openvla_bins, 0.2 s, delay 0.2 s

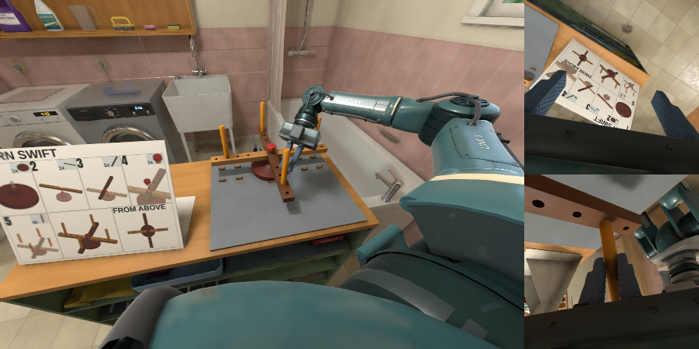R 73 -25 521, -39 92 6, 83 38 -41, 16. L -351 -61 70, 0 73 69, -87 34 -36, 110. Base. Head -29 43. Camera 495, 0 -73 -69

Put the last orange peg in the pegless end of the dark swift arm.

128 128 128 128 128 128 70 128 128 128 128 128 128 255 128 128 128 128 128
